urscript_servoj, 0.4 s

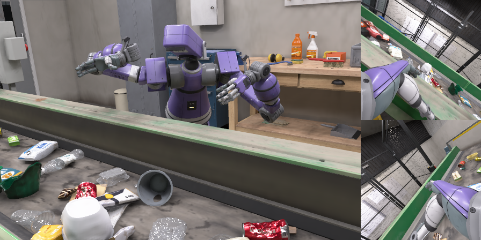R joints 61 107 7 140 -131 106 -15, 429 -443 459, 91 -26 -31, -28 -96 -2, 96, tips 15 -36 106, 21 130 107, 4 130 109, -13 131 105. L joints 77 35 -9 123 83 -79 69, 478 62 331, -20 -88 -43, -98 19 6, 96, tips 15 12 123, 21 -106 124, 4 -106 125, -13 -107 122. Torso joints 283. Camera 1839 -234 644, -95 9 -29, 11 99 -6
servoj([1.0702, 1.8624, 0.1253, 2.4362, -2.2820, 1.8455, -0.2685]) # right
rq_move(0) # right
set_thumb([0.015, -0.036, 0.106]) # right
set_index([0.021, 0.130, 0.107]) # right
set_middle([0.004, 0.130, 0.109]) # right
set_ring([-0.013, 0.131, 0.105]) # right
servoj([1.3368, 0.6072, -0.1492, 2.1512, 1.4491, -1.3873, 1.2045]) # left
rq_move(0) # left
set_thumb([0.015, 0.012, 0.123]) # left
set_index([0.021, -0.106, 0.124]) # left
set_middle([0.004, -0.106, 0.125]) # left
set_ring([-0.013, -0.107, 0.122]) # left
set_torso([0.283])

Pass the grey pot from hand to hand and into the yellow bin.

servoj([1.1797, 1.7757, -0.0371, 2.3349, -2.1917, 1.7769, -0.1032]) # right
set_middle([0.004, 0.130, 0.108]) # right
